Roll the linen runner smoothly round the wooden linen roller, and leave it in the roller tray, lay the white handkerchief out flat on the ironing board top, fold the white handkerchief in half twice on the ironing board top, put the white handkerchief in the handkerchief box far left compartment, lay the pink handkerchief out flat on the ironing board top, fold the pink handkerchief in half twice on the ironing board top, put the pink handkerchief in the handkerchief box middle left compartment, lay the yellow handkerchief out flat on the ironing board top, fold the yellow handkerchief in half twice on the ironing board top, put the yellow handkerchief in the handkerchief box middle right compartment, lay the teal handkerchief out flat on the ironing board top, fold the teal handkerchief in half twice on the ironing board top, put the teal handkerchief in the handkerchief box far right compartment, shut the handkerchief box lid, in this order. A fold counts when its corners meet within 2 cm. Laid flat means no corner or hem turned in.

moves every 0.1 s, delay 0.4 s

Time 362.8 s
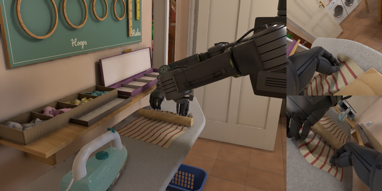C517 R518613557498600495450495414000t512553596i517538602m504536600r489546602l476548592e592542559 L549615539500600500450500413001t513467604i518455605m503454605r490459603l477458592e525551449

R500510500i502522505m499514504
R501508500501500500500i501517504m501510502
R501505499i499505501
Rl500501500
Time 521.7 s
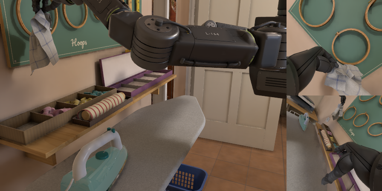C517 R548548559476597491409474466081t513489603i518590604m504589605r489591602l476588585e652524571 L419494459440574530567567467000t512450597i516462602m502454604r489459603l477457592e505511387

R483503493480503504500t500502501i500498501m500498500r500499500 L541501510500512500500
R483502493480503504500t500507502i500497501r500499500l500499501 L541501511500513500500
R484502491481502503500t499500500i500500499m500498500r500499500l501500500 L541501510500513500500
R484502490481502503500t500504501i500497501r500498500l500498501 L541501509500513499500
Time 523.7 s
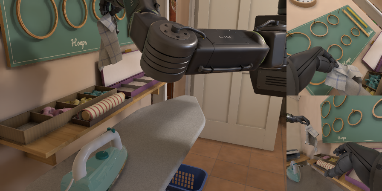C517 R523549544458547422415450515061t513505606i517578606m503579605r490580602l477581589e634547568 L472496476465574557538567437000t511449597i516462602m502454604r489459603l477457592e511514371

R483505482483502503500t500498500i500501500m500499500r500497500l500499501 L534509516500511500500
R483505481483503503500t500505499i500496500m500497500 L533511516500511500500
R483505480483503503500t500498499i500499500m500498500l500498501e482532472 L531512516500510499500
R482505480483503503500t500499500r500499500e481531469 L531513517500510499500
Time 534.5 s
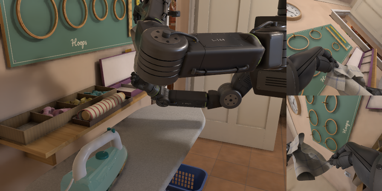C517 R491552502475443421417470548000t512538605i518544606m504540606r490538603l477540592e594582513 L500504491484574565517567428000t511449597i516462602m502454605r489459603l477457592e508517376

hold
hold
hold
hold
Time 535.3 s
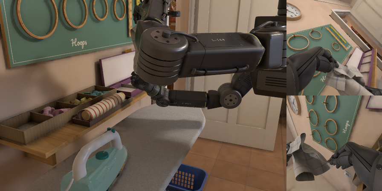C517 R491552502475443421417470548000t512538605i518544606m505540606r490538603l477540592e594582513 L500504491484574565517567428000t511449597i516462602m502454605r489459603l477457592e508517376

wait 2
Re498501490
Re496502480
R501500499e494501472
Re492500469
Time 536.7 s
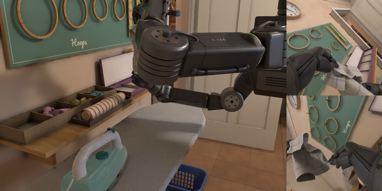C517 R492551502469455416417470547000t512538605i518544606m505540606r490538603l477540592e595584507 L499505489484576563519565427000t511449597i516462602m502454605r489459603l477457592e509516375

R510488506520507491500 L498506493497496499500
R511488505520507491500 L498507493496496499500
R511488504520507490500 L498508494
R512488505520507490500e515464568 L498508494496497500500
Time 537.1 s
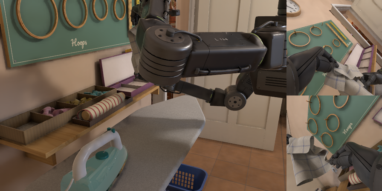C517 R494548504460475412417469547000t513538605i518544606m505540606r490538603l477540592e600585515 L498506486483578561522563426000t511449597i516462602m502454605r489459603l477457592e510516373

R513488505520507491500e512468554 L499509495497497499500
R513487506519506491500e507478533 L499509496497496499500
R512487506519507491500e502488516 L500510496496496499500
R511486506520507490500e498492508 L500510496496496499500
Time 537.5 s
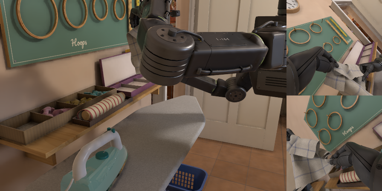C517 R496546505452499413417468546000t513538605i518544606m505540606r490538603l477540592e606580532 L497508484481580557525560424000t511449597i516462602m502454605r489459603l477457592e510516372

R510487507520508490500e495492507 L500511496496496499500
R510487507520508490500 L500511497496495498500
R511488507520508490500e493483514 L501513497496495498500
R512487507520507490500e492478518 L501514497496495498500
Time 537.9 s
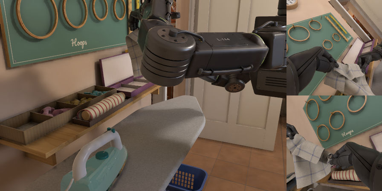C517 R499543507447521418417467545000t513538605i518544606m505539606r490538603l477540592e609572545 L496510483480582554529557423000t511449597i516462602m502454605r489459603l477457592e511516371

R513487507520507490500e491475519 L502515497496495498500
R513487508520507490500 L502515497495495498500
R514487508520507490500 L503515497495495498500
R515486508520507490500 L503517497495496498500
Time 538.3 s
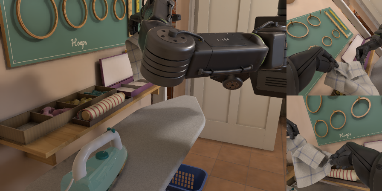C517 R502539509444543429417466545000t513538605i518544606m505539605r490538603l477540592e608570548 L496514482479585549534553423000t511449597i516462602m502454605r489459603l477457592e511516371

R515486508520507490500e488468517 L503518497496496498500
R515486508520507489500e488461520 L503520497496496498500
R515486508521507489500e490455522 L502520498496495498500
R515487508520507489500e491451521 L502520498496495498500
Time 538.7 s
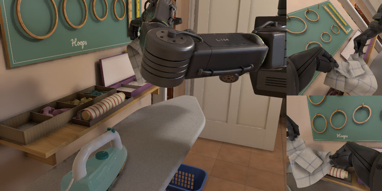C517 R506536512445562445417466544000t513538605i518544606m505539605r490538603l477540592e605562553 L496518481478587544539549422000t511449597i516462602m502454605r489459603l477457592e510517372

R513489507516506492500e494460516 L502516499496496499500
R509493505510504495500
hold
L501502500
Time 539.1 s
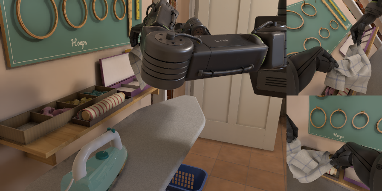C517 R510532515449578464416466543000t513538605i518544606m505539605r490538603l477540592e602552559 L497524480479589539544545422000t511449597i516462602m502454605r489459603l477457592e510518372

hold
hold
hold
hold
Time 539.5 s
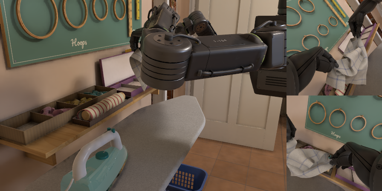C517 R513530517452584475416466543000t513538605i518544606m505539605r490538603l477540592e600542563 L497528480478591536546542422000t511449597i516462602m502453605r489459603l477457592e510518373

hold
R501501498 L502501500
hold
hold
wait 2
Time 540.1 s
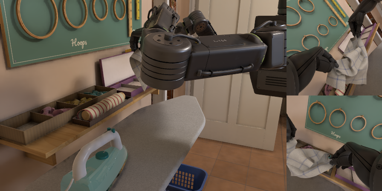C517 R513530517453584475416466543000t513538605i518544606m505539605r490538603l477540592e600542563 L497528480478591536546542422000t511449597i516462602m502454605r489459603l477457592e510518373

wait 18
L501499499
L500498498t503498499i500503499m502505498r500498500l499498500
Lt502515505i501492502m501497499r500492500l499494500
L500498498t501520507i501490503m501498500l499494500
L500499498t501528508i501484504m501491501r500490500l500489500
L500500498t502540508i501480504m502484501r500489500l500486500
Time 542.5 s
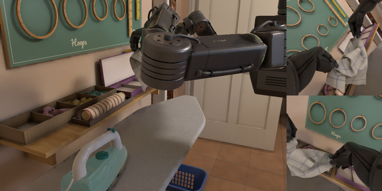C517 R513530517453584475416466542000t513538605i518544606m505539605r490538603l477540592e600542563 L497528480478591536546542422000t511449597i516462602m502454605r489459603l477457592e510518373

Lt504548506i501475504m503480499r500486500l500487500
Lt503527502i500484501m502488499r500490500l500490500
Lt500504500m500497500r500493500l501494500
Lt499493500
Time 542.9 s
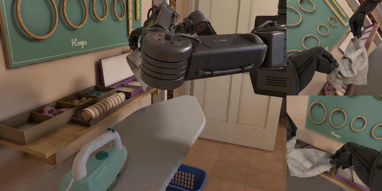C517 R513530517453584475416466542000t513538605i518544606m505539605r490538603l477540592e600542563 L496527479478591536546542422000t510457599i517459602m502448606r489449603l476448592e510518373

Lt499492500l500498500
hold
Lm500501500
Lt500503500i500496500m500497500r500497500l500496500
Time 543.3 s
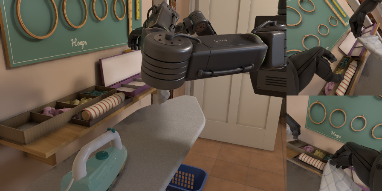C517 R513530517453584475416466542000t513538605i518544606m505539605r490538603l477540592e600542563 L496527479478591536546542422043t513491605i518437605m504434605r489437603l477435592e510518372

Lt500506500i500494500m500494500r500494500l500495500
Ll500495500
Lm500497500
hold
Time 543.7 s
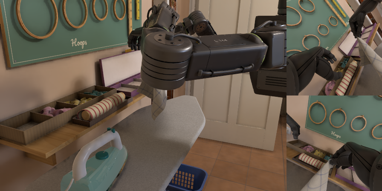C517 R513530517453584475416466542000t513538605i518544606m505539605r490538603l477540592e600542563 L496527479478591536546542422037t513485604i518436605m504436605r489436603l477434592e510518372

hold
R502500500501500500500 L502501499501500499500t500501500i500499500m500499500r500499500l500499500
R502499501503500501500e501495503 L501502499503499497500
R503497502506501502500e501491505 L501504498506498494500t500502500i500498500m500498500r500498500l500499500
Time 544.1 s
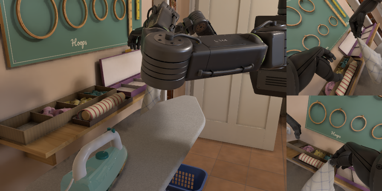C517 R513530517453584475416466542000t513538605i518544606m505539605r490538603l477540592e600542563 L496527479478591536546542422048t513491604i518431605m504430605r489430603l477428592e510518372

R503495503508502503500e502487506 L501507498508498492500l500499500e505505490
R504493505509502503500e504484507 L502509497509497491500t500502500i500498500m500498500r500498500l500499500
R505491508509502503500e506482508 L502512497510497491500l500499500
R507490510509502503500e508481509 L503515497510497490500t500502500i500498500m500498500r500498500l500499500
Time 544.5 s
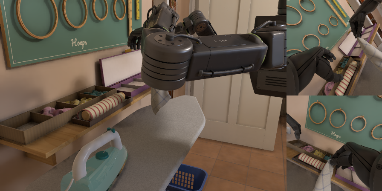C517 R513530517452585476416465542000t513538605i518544606m505539605r490538603l477540592e600542563 L496527479479591537547542423050t513492605i518430605m504430605r489429603l477427592e510518372

R508489512509502503500e510481510 L504518497510497490500m500499500
R507489513509502503500e511481509 L504520497510497490500t500502500i500498500m500498500l500499499
R507489513509502503500e510482508 L504521497510497490500m500499500
R506490512509502503500e510483507 L503520498510497490500
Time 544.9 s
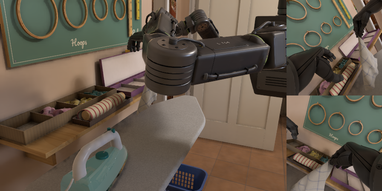C517 R514528519449585485418458540000t513538605i518544606m505539605r490538603l477540592e601537565 L497530478487588545553545428053t513494605i518428605m504428605r489427603l477425592e512520369

R505491511509502503500e509484506 L502520499510497489500
R504492510509501502500e509484506 L501519500511497489500
R504492510508501502500e508485505 L502521501511496488500
R503493509508502502500e507486505 L504521502512496488500
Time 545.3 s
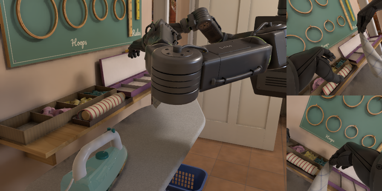C517 R515524523446584494421452538000t513538605i518544606m505539605r490538603l477540592e604532568 L498536478494584554560546435057t513495605i518426605m503426605r489426603l477427592e515524365

R503492509508502503500e507486504 L505521504512496488500
R503492509508502503500e507486504 L505521506512496488500
R503493509508502503500e508486504 L505522508512496488500
R503494509508502502500e508487504 L506523509512496488500
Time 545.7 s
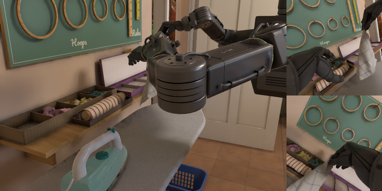C517 R516522527444583502423447534000t513538605i518544606m505539605r490538603l477540592e607527570 L498541478502577563568545442057t513496605i518426605m503426605r489426603l477427592e517527363

R503493509508502502500e508487504 L507525510512496487500
R504493509508501502500e509488503 L509526511512497487500
R504493508508501503500e507491502 L510527512512496487500e505524505
R503493508507501503500 L509526512511496488500e512538510
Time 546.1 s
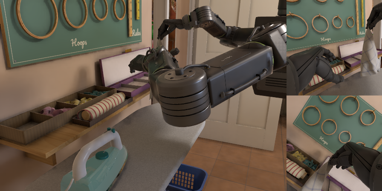C517 R517519530442581511425442531000t513538605i518544606m505539605r490538603l477540592e609523571 L500547481508568573576543451057t513496605i518426605m503426605r489426603l477427592e518534362

R503495505505501502500 L508520509508497492500e511532508
R502498503503501501500
hold
hold
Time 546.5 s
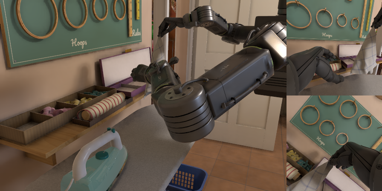C517 R517517533440578518427437527000t513538605i518544606m505539605r490538603l477540592e611519572 L502554484514557581583537459057t513496605i518426605m503426605r489426603l477427592e520542364

L501501500
hold
hold
hold
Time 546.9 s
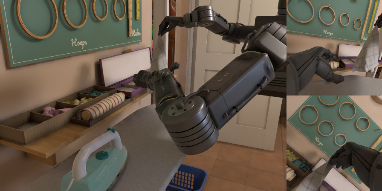C517 R518516535439577521428436526000t513538605i518544606m505539605r490538603l477540592e612518572 L503558486515551584586535463057t513496605i518426605m503426605r489426603l477427592e523550366

hold
hold
hold
hold
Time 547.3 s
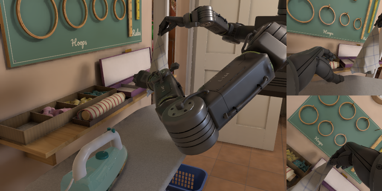C517 R518516535439577521428436526000t513538605i518544606m505539605r490538603l477540592e612518572 L503558487515551584586535463057t513496605i518426605m503426605r489426603l477427592e523551367

hold
hold
hold
hold
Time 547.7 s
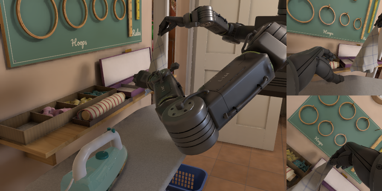C517 R518516535439577521428436526000t513538605i518544606m505539605r490538603l477540592e612518572 L503558487515551584586535463057t513496605i518426605m503426605r489426603l477427592e523551367

hold
hold
hold
hold
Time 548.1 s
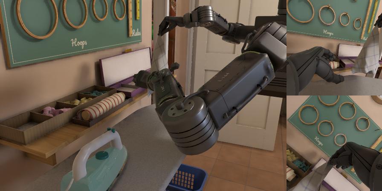C517 R518516535439577521428436526000t513538605i518544606m505539605r490538603l477540592e612518572 L503558487515551584586535463057t513496605i518426605m503426605r489426603l477427592e523551367

hold
hold
hold
hold
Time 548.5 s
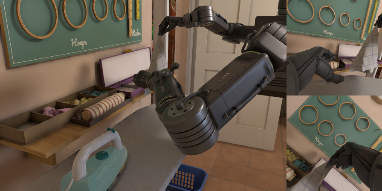C517 R518516535439577521428436526000t513538605i518544606m505539605r490538603l477540592e612518572 L503558487515551584586535463057t513496605i518426605m503426605r489426603l477427592e523551367

hold
hold
hold
hold
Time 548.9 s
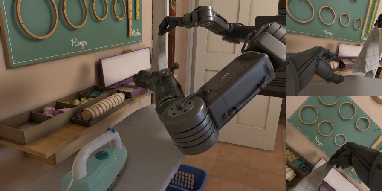C517 R518516535439577521428436526000t513538605i518544606m505539605r490538603l477540592e612518572 L503558487515551584586535463057t513496605i518426605m503426605r489426603l477427592e523551367

hold
hold
hold
hold
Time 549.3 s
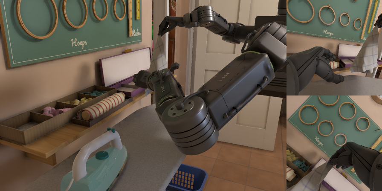C517 R518516535439577521428436526000t513538605i518544606m505539605r490538603l477540592e612518572 L503558487515551584586535463057t513496605i518426605m503426605r489426603l477427592e523551367

hold
hold
hold
hold
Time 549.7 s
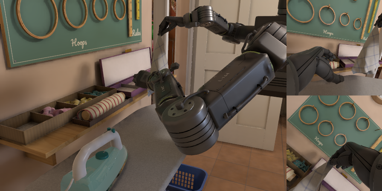C517 R518516535439577521428436526000t513538605i518544606m505539605r490538603l477540592e612518572 L503558487515551584586535463057t513496605i518426605m503426605r489426603l477427592e523551367

hold
hold
hold
hold
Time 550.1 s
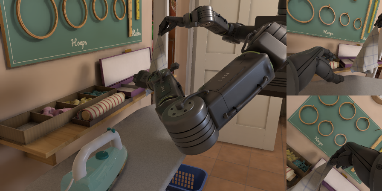C517 R518516535439577521428436526000t513538605i518544606m505539605r490538603l477540592e612518572 L503558487515551584586535463057t513496605i518426605m503426605r489426603l477427592e523551367

hold
hold
hold
hold
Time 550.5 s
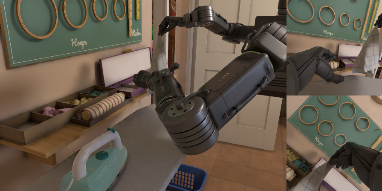C517 R518516535439577521428436526000t513538605i518544606m505539605r490538603l477540592e612518572 L503558487515551584586535463057t513496605i518426605m503426605r489426603l477427592e523551367

hold
hold
hold
hold
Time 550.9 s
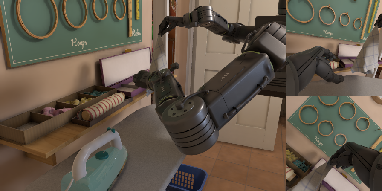C517 R518516535439577521428436526000t513538605i518544606m505539605r490538603l477540592e612518572 L503558487515551584586535463057t513496605i518426605m503426605r489426603l477427592e523551367

hold
hold
hold
hold
hold
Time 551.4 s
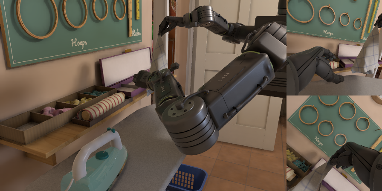C517 R518516535439577521428436526000t513538605i518544606m505539605r490538603l477540592e612518572 L503558487515551584586535463057t513496605i518426605m503426605r489426603l477427592e523551367

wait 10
R502501498500494500500 L500501500501501499500
R502501497501488500500 L499501501501502498500t500499500i500501500
R502501496501483499500 L499501501501503497500m500501500
R502501496501481499500 L499501502501503496500m500501500r500501500l500498499
R502501496500480499500 L498501501501504496500t500499500l499497499
R501501496500480499500 L497502501501504496500i500501500l499498499
R501501496500480499500 L497501501501504497500t500499500m500501500l499499500
R501501496500480499500 L498501501501503497500m499500500r500501500
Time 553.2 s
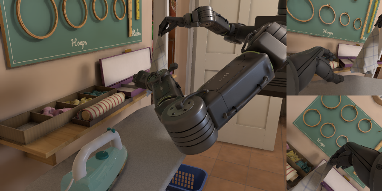C517 R518516534438577516426436519000t513538605i518544606m505539605r490538603l477540592e615519573 L503558487517550585586534462056t513495605i518426605m503426605r489426603l477427592e523550367

R501501497500480499500 L498502501500503497500t500495500i500503500m500502500
R502500497500480499500 L498501502500503497500t500499500i500501500m500501500l500499499
R502500497500480499500 L499502502500503496500t500495500i500503500m500502500
R502500496500480500500e508491501 L499501503501504496500t500501500i500500501m500501500r500501500l500498499e496495502
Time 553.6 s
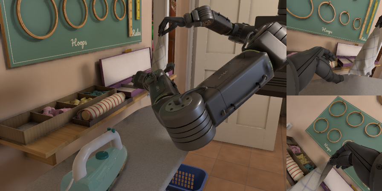C517 R518516532437578504422437503000t513538605i518544606m505539606r490538603l477540592e621519574 L502559487523549584586531459055t513494605i518427605m503427605r489427603l477428592e521548367

R501501496500480500500 L499501502501504496500i500500501l499498499e494493503
R501501496500480500500 L499501502501504497500t500501500i499500500m500501500r500501500l500502500e494491503
R500502496500480499500 L498502501501503497500i500501499l499499499
R500501496501480499500 L498501502501503497500i500500499r500501500
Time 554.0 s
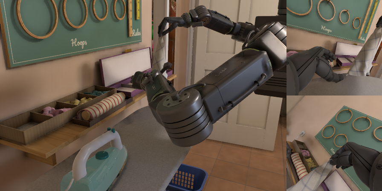C517 R518517531439579491422439486000t512538605i518544606m505540606r490538603l477540592e625517574 L501559488527548584585528456051t513492605i518429605m503428605r489428603l477428593e520546367

R500501495501480499500 L498502502500503497500i501500500l499496498
R500501494501480499500 L498502502500504496500i500501500r500501500
R501501495500480499500 L498502502500504496500t500499500i500501500m500501500l499498499
R501501494500480499500 L498502502501503496500m501500500r500501500l499496499
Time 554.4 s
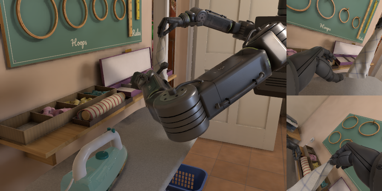C517 R518517529443579478427439470000t512538605i518544606m505540606r490538603l477540592e626516574 L501559489533546583585525453050t513492605i517430605m503429605r489428603l478432593e518544368

R501501495500480500500 L498502502501503497500t500494500i500503500m500502500l499498499
R501501494500480500500 L498502501501503497500t500498500i500501500r500502500l499496499
R501501495500479500500 L499502502501504497500t500494500i500503500m500502500l499499499
R501501495500479499500 L499502502500504497500t500501500i500500501m500501500l499499499
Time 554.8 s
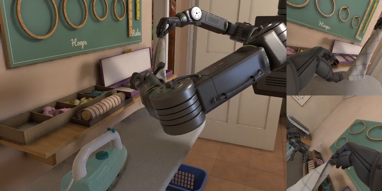C517 R518517528450581468433441455000t512538605i518544606m505540606r490538603l477540592e622518574 L500560490538544582584522450049t513492605i518430605m503430605r489429603l478431593e516541369

R500501495500480499500e474504493 L499502502500504496500i500499500l500500499
R500501494500480499500e473501492 L499502502500503496500t500502500i500499500l499499499
R500501494501480499500 L499501502501503496500l499498498
R500501494501481499500 L499501502501503497500
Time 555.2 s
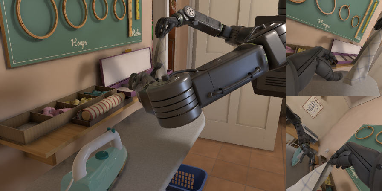C517 R518518526458581458444441442000t512538605i518543606m505540606r490538603l477540592e615522573 L499560491542541581583519447044t513488605i518432605m503431605r489431603l477430593e515538371

R500501496501486499500
hold
hold
R502500499
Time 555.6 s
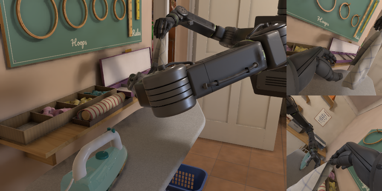C517 R518518524469581451457442431000t512538605i518543606m505540606r490538603l477540592e608524570 L499560491547539579581516444044t513489605i518432605m503432605r489431603l477432594e512533373

hold
hold
hold
hold
